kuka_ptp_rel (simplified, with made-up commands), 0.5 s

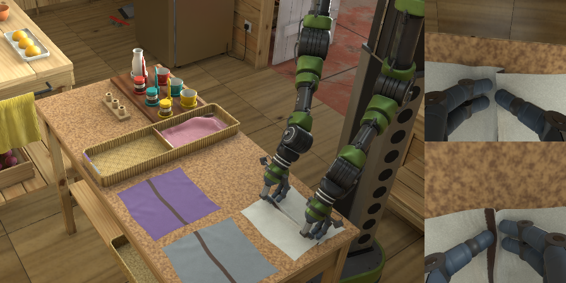R joints -57 24 40 -40 -40 -113, 406 200 13, -2 0 -100, -96 -27 2, 7, tips 0 -10 140, 12 13 143, -12 14 143. L joints 34 -15 88 20 -37 149, 355 383 13, -2 0 -100, 96 27 -2, 4, tips 0 8 139, 12 -12 142, -12 -13 143. Torso joints 805. Base. Camera 1038 1248 1183, -28 -74 -61, -94 34 3

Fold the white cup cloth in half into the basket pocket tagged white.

R: PTP_REL {A1 -0.03, A2 0.01, A3 -0.03, A4 -0.04, A5 0.00, A6 0.06}
R: GRIP(36.1)
R: SET_thumb({thumb_x 0.0, thumb_y -0.4, thumb_z 1.1})
R: SET_index({index_x 0.0, index_y 0.9, index_z 0.7})
R: SET_middle({middle_x 0.0, middle_y 3.8, middle_z 2.3})
L: PTP_REL {A1 0.05, A2 -0.01, A3 -0.02, A4 0.07, A5 0.01, A6 -0.09}
L: GRIP(24.2)
L: SET_thumb({thumb_x 0.0, thumb_y 12.4, thumb_z 5.0})
L: SET_index({index_x 0.0, index_y -9.0, index_z 3.8})
L: SET_middle({middle_x 0.0, middle_y -9.3, middle_z 3.6})
